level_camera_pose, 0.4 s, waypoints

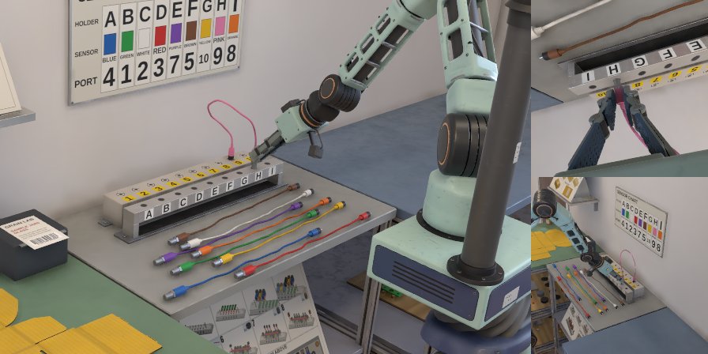R 59 749 1895, -53 71 46, -67 -2 -74, 15. Base. Camera 855, 4 39 92, 100 -9 0
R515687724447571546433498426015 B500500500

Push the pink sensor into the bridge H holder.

R515688724447571546433498426000
